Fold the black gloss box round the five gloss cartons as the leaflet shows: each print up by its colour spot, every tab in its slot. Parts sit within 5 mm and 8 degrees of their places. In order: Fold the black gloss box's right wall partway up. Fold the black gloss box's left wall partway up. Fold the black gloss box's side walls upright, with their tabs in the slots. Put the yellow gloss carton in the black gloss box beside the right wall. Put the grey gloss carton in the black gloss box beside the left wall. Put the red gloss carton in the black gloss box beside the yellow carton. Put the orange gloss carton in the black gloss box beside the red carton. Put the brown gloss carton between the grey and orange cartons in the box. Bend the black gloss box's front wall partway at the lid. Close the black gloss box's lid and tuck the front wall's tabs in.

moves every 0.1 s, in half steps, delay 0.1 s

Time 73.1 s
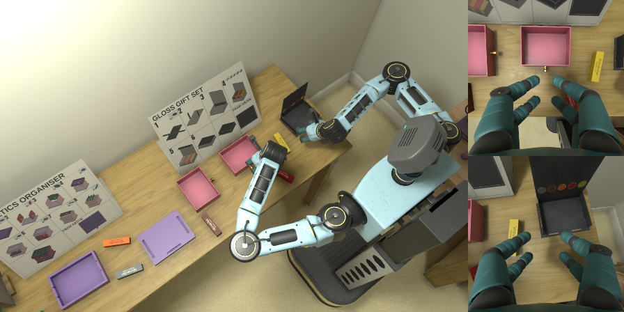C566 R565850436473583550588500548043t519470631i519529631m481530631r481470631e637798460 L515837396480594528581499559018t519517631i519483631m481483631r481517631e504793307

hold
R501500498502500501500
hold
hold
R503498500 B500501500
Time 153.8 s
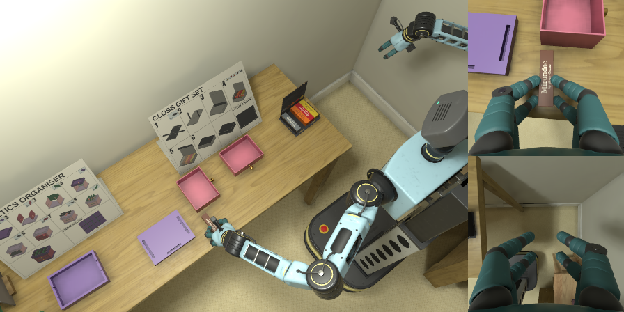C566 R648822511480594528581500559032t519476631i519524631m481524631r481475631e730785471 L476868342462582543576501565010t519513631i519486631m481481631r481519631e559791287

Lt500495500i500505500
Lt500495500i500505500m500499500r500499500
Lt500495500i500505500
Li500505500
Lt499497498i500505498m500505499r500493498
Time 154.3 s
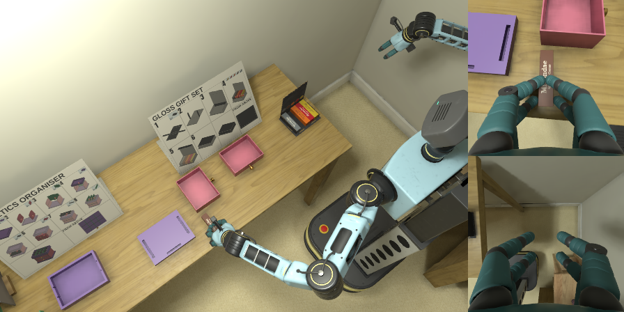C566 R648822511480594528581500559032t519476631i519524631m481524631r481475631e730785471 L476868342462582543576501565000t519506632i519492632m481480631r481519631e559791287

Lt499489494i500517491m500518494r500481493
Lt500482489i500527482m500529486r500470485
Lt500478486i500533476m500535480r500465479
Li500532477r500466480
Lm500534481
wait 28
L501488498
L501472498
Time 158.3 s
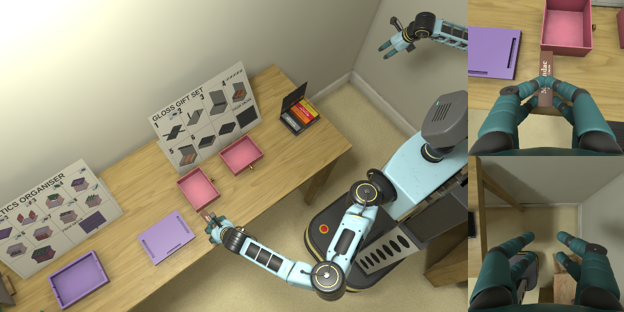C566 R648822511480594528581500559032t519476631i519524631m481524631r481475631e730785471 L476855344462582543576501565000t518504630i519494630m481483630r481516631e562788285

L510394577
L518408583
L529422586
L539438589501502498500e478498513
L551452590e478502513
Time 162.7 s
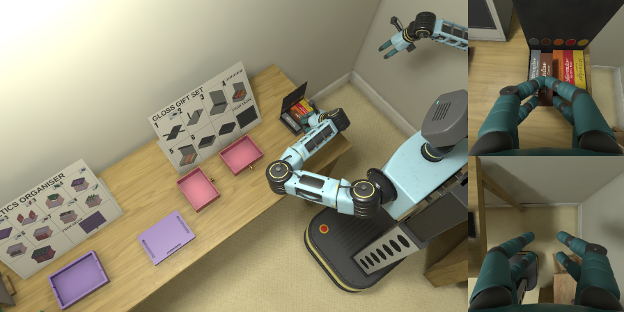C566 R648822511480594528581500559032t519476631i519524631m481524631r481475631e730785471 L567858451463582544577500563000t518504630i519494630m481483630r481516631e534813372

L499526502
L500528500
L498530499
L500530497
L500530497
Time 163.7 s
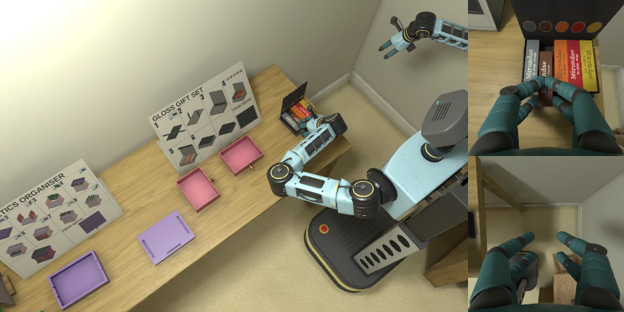C566 R648822511480594528581500559032t519476631i519524631m481524631r481475631e730785471 L567867452463582544577500563000t518504630i519494630m481483630r481516631e535817371

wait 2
Lt500483490i500528481m500531484r500469483
Lt500497496i500511492m500517493r500483492
Lt500514501i500489500m500500499r500502500
Lt500518502i500481501m500493501r500508501
Lt500517502m500492501r500509500
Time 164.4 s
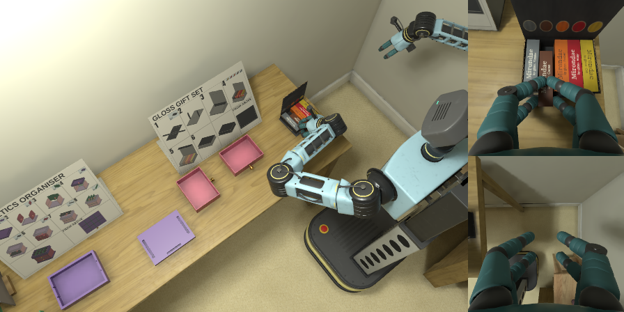C566 R648822511480594528581500559032t519476631i519524631m481524631r481475631e730785471 L567867452463582544577500563012t518515630i519487630m481480630r481519631e535817371

Lm500493501r500508500
Lm500497500r500503500
hold
Lm500501500r500499500
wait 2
L508500489
L517502478
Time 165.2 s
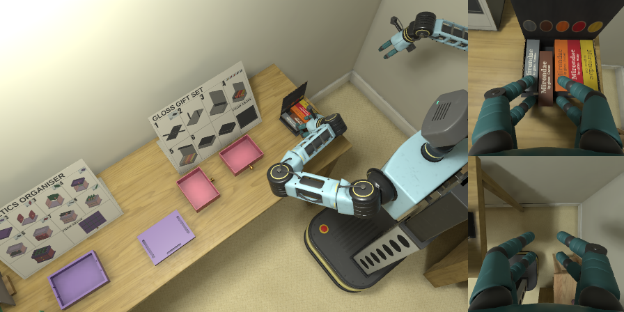C566 R648822511480594528581500559032t519476631i519524631m481524631r481475631e730785471 L567867452463582544577500563033t518525631i519476631m481475631r481525631e535817371

L521500471
L521496471
L525494486
L530496503
L531500515
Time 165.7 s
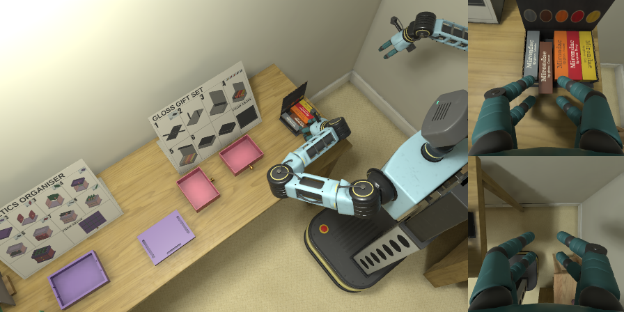C566 R648822511480594528581500559032t519476631i519524631m481524631r481475631e730785471 L572867448463582545577500563033t518525631i519476631m481475631r481525631e536818372

L525502523
L511504526
L497502525
L486502522
L482500521
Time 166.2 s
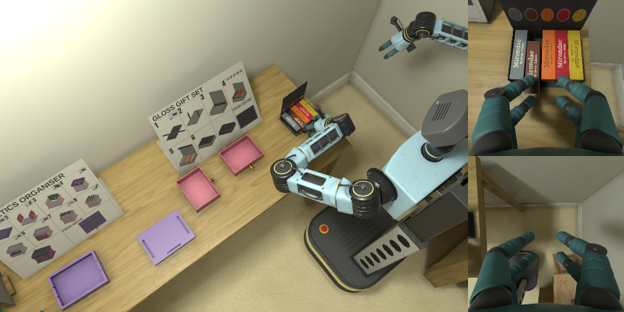C566 R649822511480594528581500559032t519476631i519524631m481524631r481475631e730785471 L575868453463582544577501564033t518525631i519476631m481475631r481525631e538818376

L483500520
L484500518
L489500512
L492500507
L496498502
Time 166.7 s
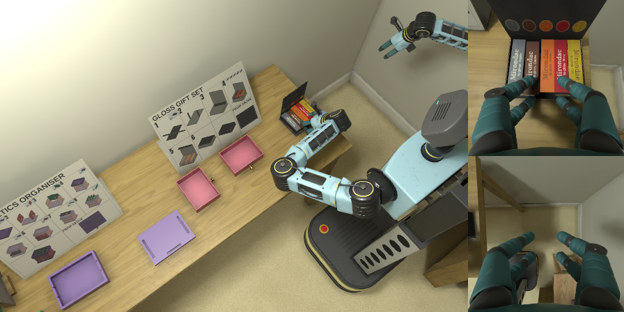C566 R648822511480594528581500559032t519476631i519524631m481524631r481475631e730785471 L572868456463582544577500563033t518525631i519476631m481475631r481525631e538818377

L498498499
L506496489
L514492481
L514494481
hold
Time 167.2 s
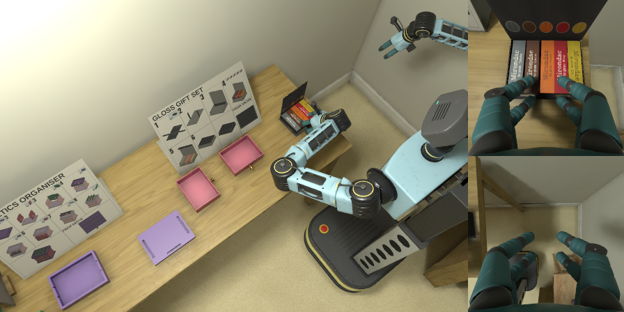C566 R648822511480594528581500559032t519476631i519524631m481524631r481475631e730785471 L573867455463582544577500563033t518525631i519476631m481475631r481525631e538818377

L503498492
hold
hold
hold
R474500491490514493500 L501476496t500501500i500499500m500499500r500501500
R448504484478528486500 L495456496
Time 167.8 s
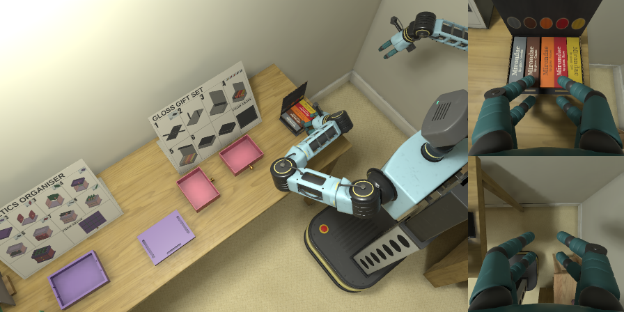C566 R648822511480594528581500558032t519476631i519524631m481524631r481475631e729785471 L573867454463582544577500563033t518525631i519476631m481475631r481525631e538818377

R415508477461546479500 L470444510
R394510471451556476500 L442450524
R382508467445564477500 L427474531
R379508465443566480500 L431496529
R379508462441568486500 L452506517
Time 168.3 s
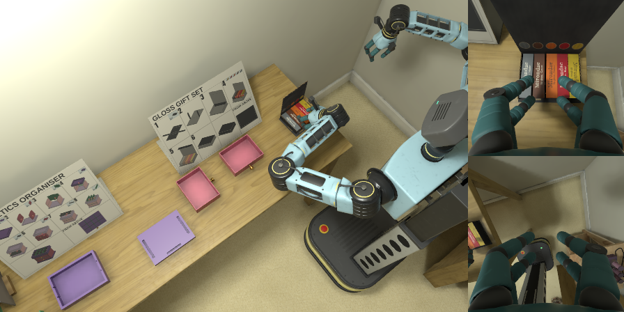C566 R631824506499600502596500528032t519476631i519524631m481524631r481476631e700780482 L565859458463582544577500563035t518526631i519475631m481475631r481526631e535813375

R380510463438568494500
R380510463436568500500
R382514465436568505500
R383516466438568514500
R385516464439568519500 L501498498500502500500
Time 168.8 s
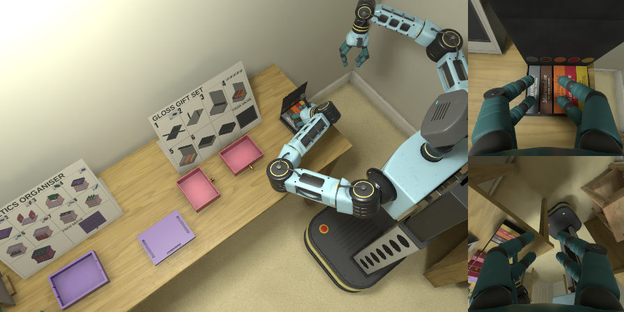C566 R606825499494591460598498481032t519476631i519524631m481524631r481476631e674784482 L561860460463582544577500563035t518526631i519475631m481475631r481526631e535813374

R386516465441570526500
R389516465443570530500
R389514468447570535500e512558504
R395514470450566537500
R413510476461556536500 L501500498
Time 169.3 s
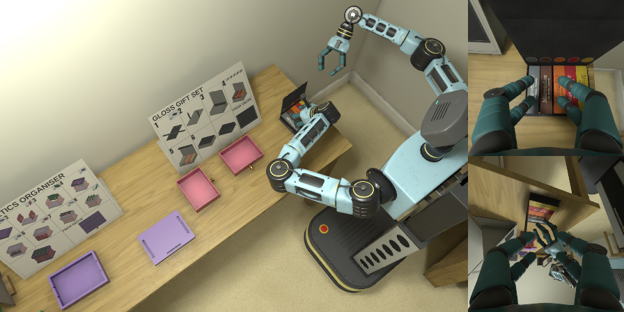C566 R582828491456566439580498440032t519476631i519524631m481524631r481476631e671795482 L561860460464582544578500563035t518526631i519475631m481475631r481526631e535813374

R437508481471544529500
R464502488483528520500
R484500495
hold
hold
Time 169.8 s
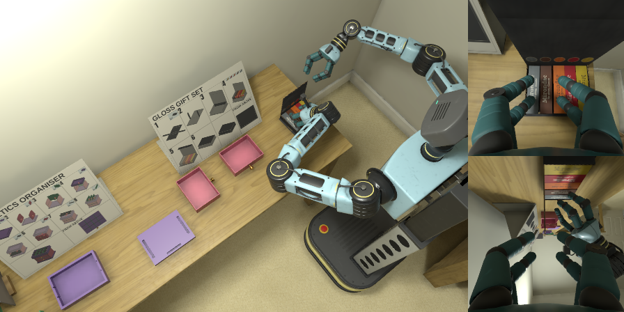C566 R571829489433548443564497423032t519476631i519524631m481524631r481476631e675801482 L561860460464582544578500563035t518526631i519475631m481475631r481526631e535813374

hold
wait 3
L503498500
hold
hold
hold
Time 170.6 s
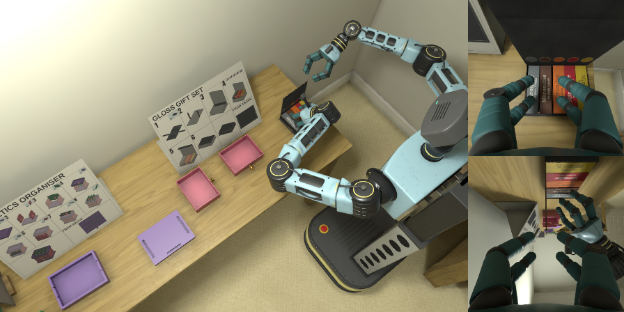C566 R571829489433547443563498423032t519476631i519524631m481524631r481476631e675802482 L561860460464582544578500563035t518526631i519475631m481475631r481526631e535813374

R493506490 L501506498
R484512481502502501500 L501514498
R473520473 L501522498
R468524469 L500526497502498501500
R470522470 L500524497
R476516475 L501518498
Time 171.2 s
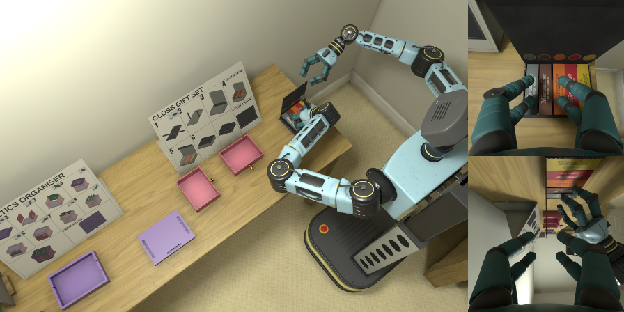C566 R566832485432547444563498422032t519476631i519524631m481524631r481476631e673803481 L561863460463582544578500563035t518526631i519475631m481475631r481526631e535814374

R488508483502502501500
R494504491 L501510498
hold
hold
Lr500500501
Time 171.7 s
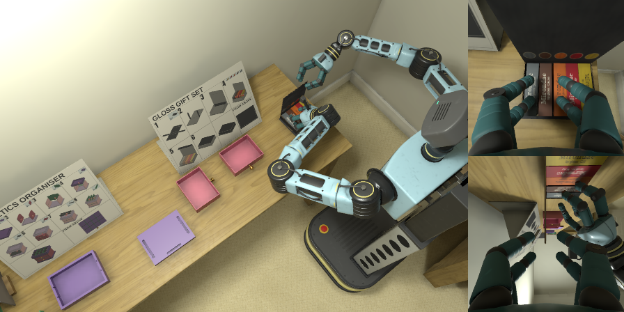C566 R564834483431547445562499422032t519476631i519524631m481524631r481476631e672804481 L561864460463581545577500564035t518526631i519475631m481474631r481525631e536815374

hold
Rt500505500i500494500m500495500r500505500
hold
Rt500505500i500494500m500495500r500505500 Lm500501501
Rt500505500i500494500m500495500r500505500 Lr500501501
Rt500505500i500494500m500495500r500505500
Rt500505500i500494500m500495500r500505500
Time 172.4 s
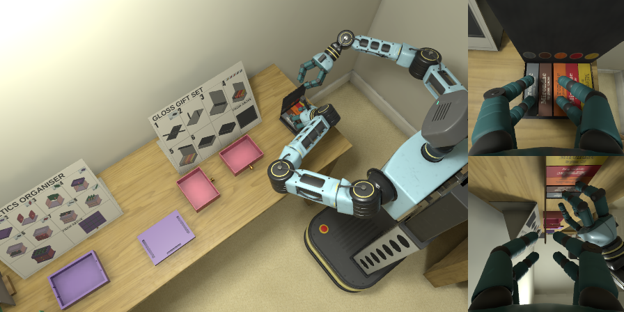C566 R564834483431547445562499422018t519483631i519517631m481518631r481482631e672804481 L561864460463581545577500563035t518526631i519475631m481474631r481525631e536815374

Rt500505500i500494500m500495500r500505500
Rt500505500i500494500m500495500r500505500
Rt500505500i500494500m500495500r500505500
Rt500505500i500494500m500495500r500505500
Rt500506500m500495500r500505500
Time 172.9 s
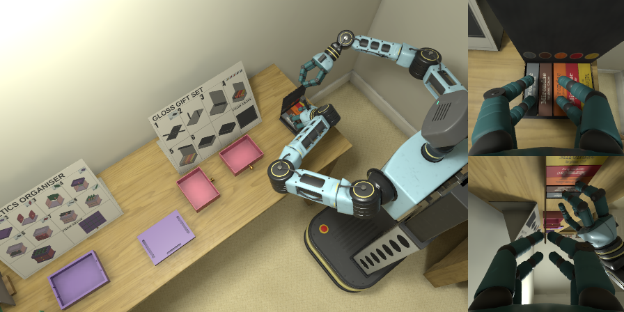C566 R564834483431547445562499422001t519490631i519508631m481511631r481489631e672804481 L561864460463581545577500564035t518526631i519475631m481475631r481525631e536815374

Rt500501500i500499500m500495500r500505500
Rt500505497i500492496m500494497r500506497
Rt500512493i500479488m500483490r500517490 Lr500501500
Rt500520489i500470480m500473482r500527482
Rt500521488i500468478m500472480r500528480
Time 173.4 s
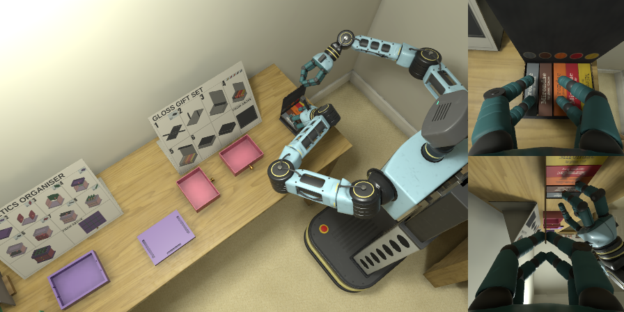C566 R564834483431547445562499422000t519493630i519506631m481505630r481495630e672804481 L561864460463581545577500564035t518526631i519475631m481475631r481526631e536815374

R501500498502500501500
R504500495508500509500
R506500492518500516500m500473481r500527481
R510500487531500525500
R514502485542500534500
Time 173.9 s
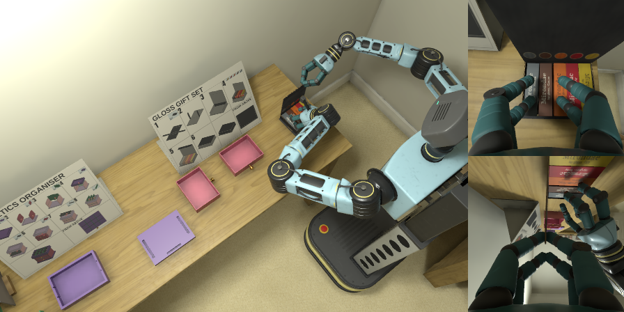C566 R565834482428547449562510422000t519494630i519505631m481505630r481495630e676805481 L561864460463581545577501564035t518526631i519475631m481475631r481525631e536815374

R516504482553500542500
R517508480560500550500 Lr500501501
R517512480567500554500
R517518480572500558500
R515524479575500560500
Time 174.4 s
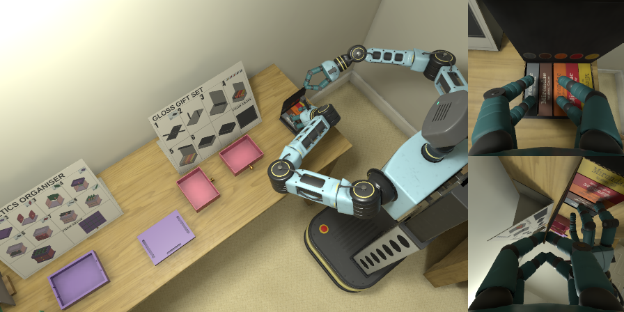C566 R567835478414538467550559437000t519493630i519505631m481505630r481495630e690811481 L561864460463581545577500564035t518526631i519475631m481475631r481525631e536815374

R514528481577500564500
R512532484577500564500
R507536488577500564500
R503536492575500560500
R502538497572502558500
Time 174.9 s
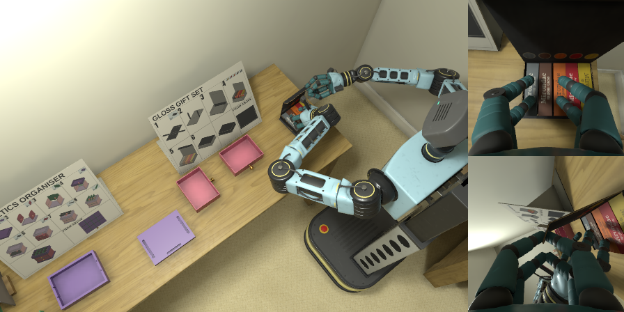C566 R570840475403512479516597480000t519493631i519505631m481505630r481495630e698831471 L561864460463581545577501564035t518526631i519475631m481474631r481525631e536815374

R501536498565502553500
R500534500556504549500
R499528502546504542500
R498522503536502532500
R499514502516502515500 Lm500499500r500502500
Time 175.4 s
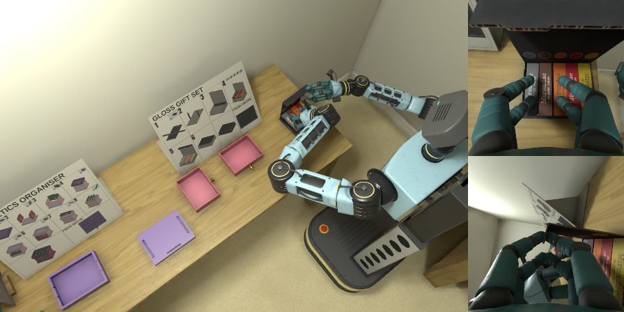C566 R570844475403489480485597518000t519493631i519505631m481505630r481495630e692849453 L561864460463581545577500564035t518526631i519475631m481475631r481525631e536815374

R500504500495500496500 Lm500499500
R501490498468500476500
R501478498448500459500
R501472496435500447500
R502470497432500444500 Lr500502501
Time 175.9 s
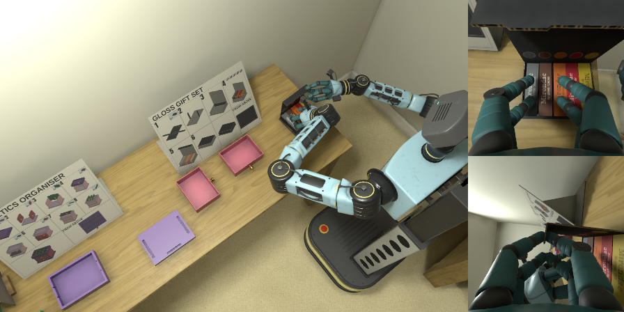C566 R570842475402500481500600499000t519493630i519505631m481505630r481495630e696842461 L561864460463581545577501564035t518526631i519475631m481475631r481525631e536815374

R503474500440500450500e517380598
R502480501451502461500
R502488501469502475500
hold
hold
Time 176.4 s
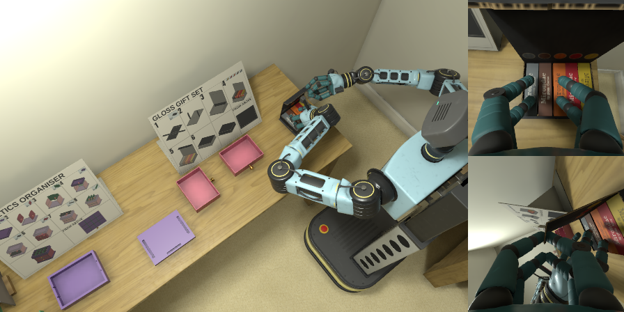C566 R570839475404518479524592469000t519493631i519505631m481505630r481495630e698825475 L561864460463581545577500564035t518526631i519475631m481475631r481525631e536815374

R500500500497498498500 Lm500499501
hold
R500500500
Lr500502501
Rt499516492i501476486m500479487r500521487
Rt500506497i500491496m500492496r500508496
Rt500499500i500501500m500501500r500499500 Lm500499501
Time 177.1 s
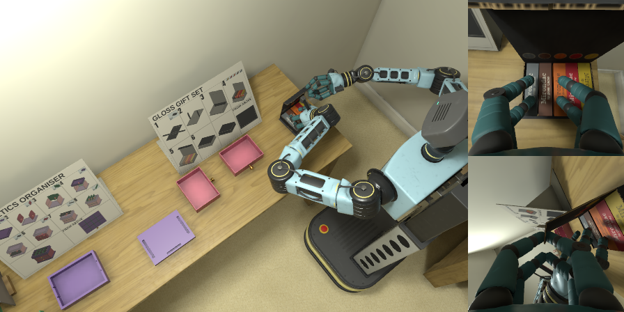C566 R570839475404519478525591468000t519493631i519505631m481505630r481495630e698824475 L561864460463581545577500564035t518526631i519475631m481475631r481525631e536815374

Rt500497500i500503500m500503500r500497500
Rt500496500i500505500m500505500r500495500
Rt500485499i500517499m500514500r500487500 Lr500503501
Rt500484500i500515500m500513501r500487501
Rt500490500m500510501r500490501
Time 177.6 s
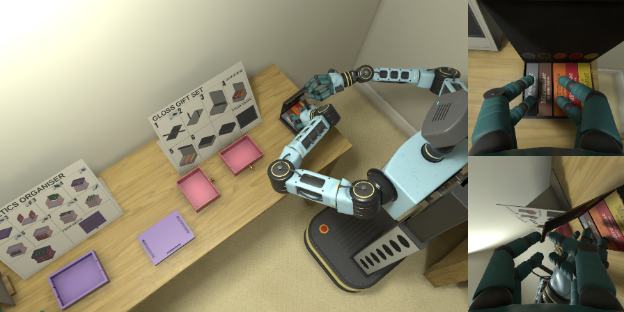C566 R570839475404519478525591468024t519479631i519519631m481517630r481483630e698824475 L561864460463581545577500564035t518526631i519475631m481475631r481525631e536815374

Rt500498500i500504500 Lm500499501
Rt500502500m500503500r500497500
Rr500498500
hold
Lm500498501
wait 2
R518496503 Lr500503502
R534492511 L501508498
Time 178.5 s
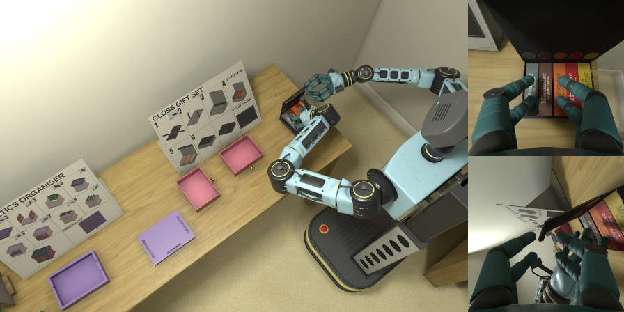C566 R570839475404519478525591468029t519478631i519522631m481522631r481478631e699824475 L561864460463581545577500564035t518526631i519475631m481475631r481525631e536815374

R548492526502500497500 L502500497
R551494543504496495500 L505490494
R536498566507492490500 L508470489498500499500r500504501
R519504586510490487500 L512446487r500503500
R499510596516486482500 L515426484497500498500m500501499r500499499
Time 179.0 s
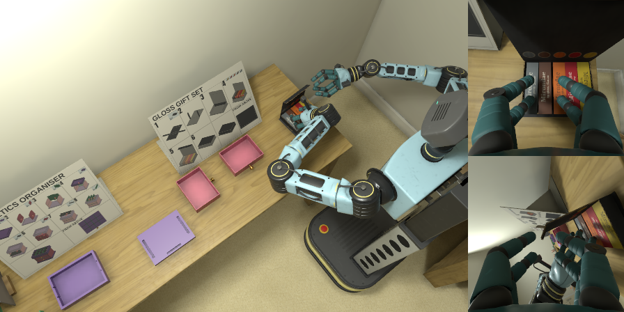C566 R578838483405523476529591471029t519478631i519522631m481522631r481478631e703822475 L562862459463582544577500564035t518526631i519475631m481473632r481528633e535813374

R486518596521482478500 L515416484495500496500
R475524584528480476500 L514412485492500494500r500498499
R472530569532478477500 L511412488490500493500
R467532548538476476500 L508416496487500490500
R464534528543472475500 L502422507484500488500
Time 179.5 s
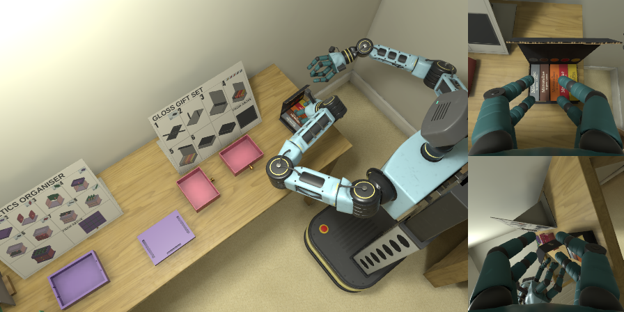C566 R575843501414540469544589490029t519478631i519522631m481522631r481477631e687818479 L564845457466585541577500563035t518526631i519475631m481475631r481526631e534807376

R458540509548470476500 L495432521479500485500
R456542495554470478500 L488440533477500481500
R455544484558470483500 L481452546474500478500
R455546477560468487500 L474462558471500476500
R455546474558468493500 L470472565469500475500
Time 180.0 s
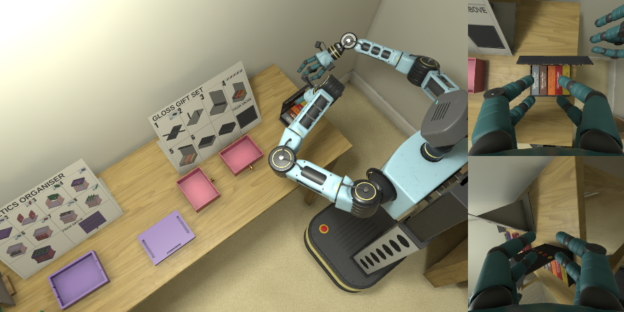C566 R567853502427562470555578530029t519478631i519522631m481522631r481477631e671813478 L562833462476593527577501564035t518526631i519475631m481475631r481526631e538800385

R457544473557468497500 L470480567472500474500
R465536477547474500500 L475488554478500479500
R476526482535482503500 L483492540485500486500
R487514488520490503500 L489496522
L496498509
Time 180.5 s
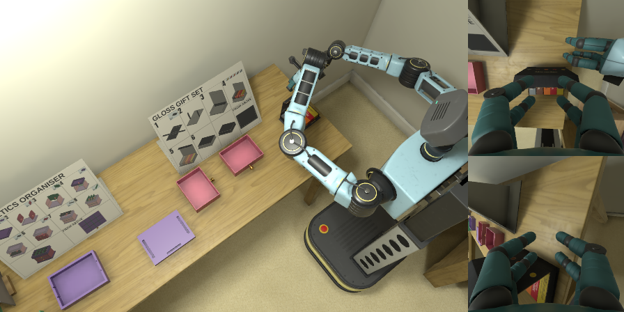C566 R559861498433571479547563562029t519478631i519522631m481522631r481477631e665813476 L558830473491599510577501563035t518526631i519475631m481475631r481526631e547795396

R498502496504498501500
hold
hold
hold
Rt500504500i500495500m500496500r500505500 L497504500496500495500
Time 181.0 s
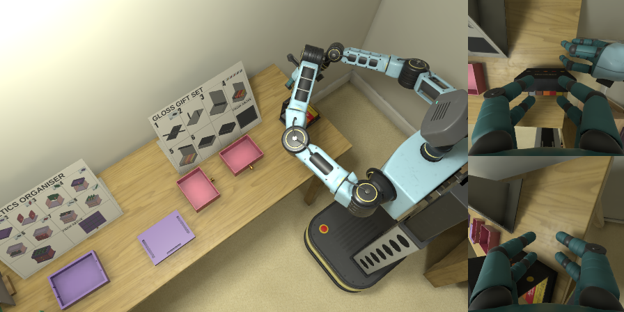C566 R559862498433572480546561565029t519478631i519522631m481522631r481477631e664813476 L557830474491599509577501563035t518526631i519475631m481475631r481526631e547794396

L493510502492500491500
Rt500504500i500495500m500496500r500505500 L492518504492500491500
Rt500504500i500495500m500496500r500505500 L493524502492498494500
Rt500504500i500495500m500496500r500505500 L498522499
Rt500504500i500495500m500496500r500505500 L501518496
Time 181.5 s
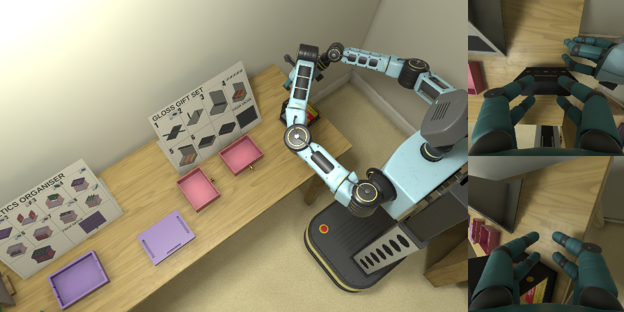C566 R559862498433572480546561565015t519484631i519515631m481517631r481485631e664813476 L556834475496600504577501564035t518526631i519475631m481475631r481526631e549795398

Rt500504500i500495500m500496500r500505500 L503514492
Rt500504500i500496500m500496500r500504500 L506514489
Rt500504500i500497500m500496500r500503500 L511516486
Rt500501500m500499500 L515518479
Rt500504499i500493498m500494498r500507498 L523520472r500499500
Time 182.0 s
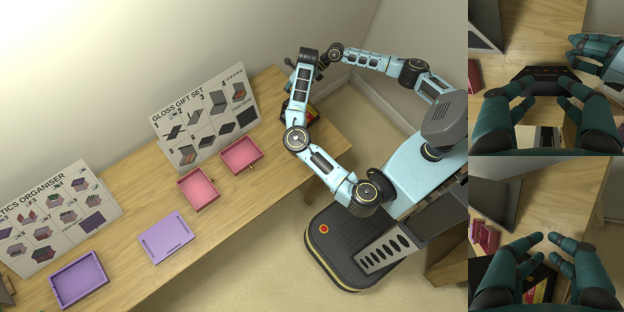C566 R559862498433572480546561565004t519489631i519510631m481512631r481490631e664813476 L557837473496600504577501564035t518526631i519475631m481475631r481526631e548797397

Rt500501500i500499500m500498500r500501500 L529524464
Rt500503499i500496498m500496498r500504498 L534530458
Rt500499501i500503501m500500501r500497501 L533536455
L535542453503500502500r500499499
R499500494 L535546453510500507500
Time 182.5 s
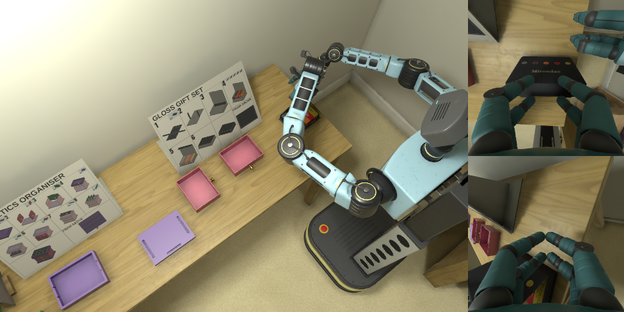C566 R559862498433572480546561565002t519491631i519508631m481509630r481492631e664813476 L564843466495600505577500564035t518526631i519475631m481475631r481526631e543802391

R489508477 L533550455520500517500
R478520456 L531550458528500523500
R466532435501498498500 L529550461534500528500
R463538423 L528550466536502529500r500500501
R472534427 L524548471537502530500r500501501
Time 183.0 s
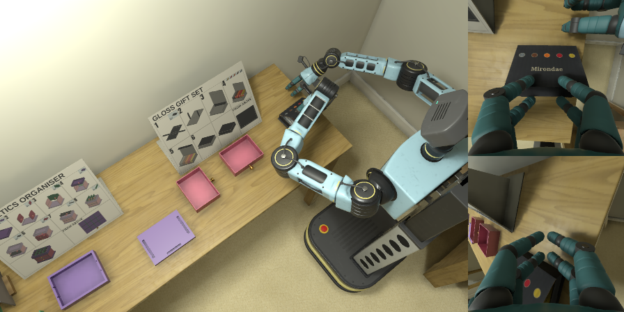C566 R554866490434572480546560565003t519490631i519510631m481509631r481490631e662815474 L569853458480595523577501564035t518526631i519475631m481475631r481525630e538809382

R487526440 L523542475536502529500
R497514463 L518530483526500522500
L512516491516500512500
hold
hold
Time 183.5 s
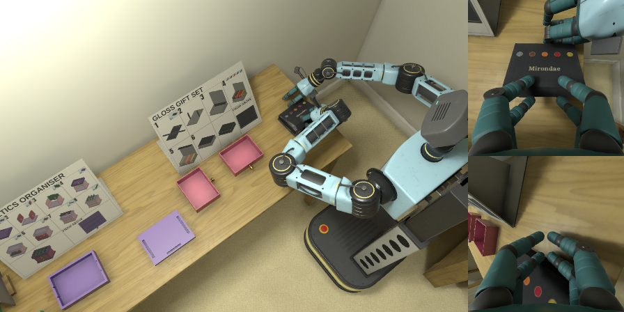C566 R552869482434572480546560566003t519490631i519510631m481509631r481490631e661816473 L572858456468586539577500564035t518526631i519475631m481474631r481525631e537812378

hold
R502502497
L500502497502500501500r500502500
Rm500501500 L498514493510500510500
Rr500501500 L497528490519500519500
L498534489525500523500
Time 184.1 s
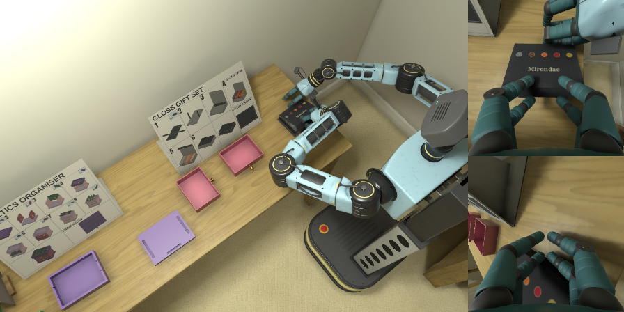C566 R552869482434572480546560566003t519490631i519510631m481510631r481490631e661816473 L571859455466584541577500564035t518526631i519475631m481475631r481526631e537813377

L502532491526500522500
L501526496524500518500
L500522500518500513500r500499501e501506498
Rm500499501 L498520503511500508500e501494506
L495518506r500499501e500488510
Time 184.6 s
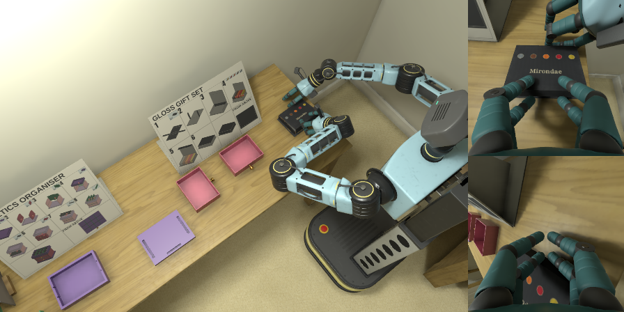C566 R552869482434572480546560565003t519490631i519510631m481510631r481490631e661817473 L571865454456572553577500564035t518526631i519475631m481475631r481527631e537816376

Rm500499500 L494516505r500499500
L495514504
L495512504r500499500
L496510502
L496510502
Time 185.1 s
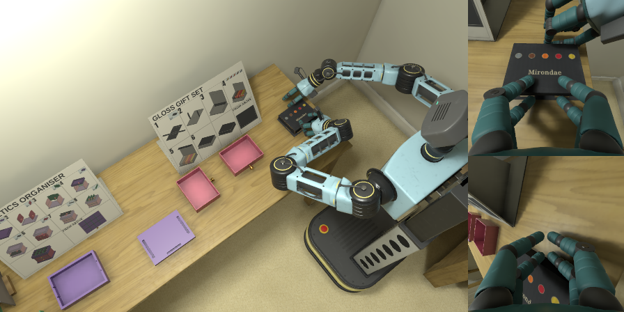C566 R552869482434572480546560565003t519490631i519510631m481510631r481490631e661817473 L571868455455571555577500563035t518526631i519475631m481475631r481526631e537815377

Rm500499500 L496512502
L496512502
Rm500499499 L496510502
L496508502
hold
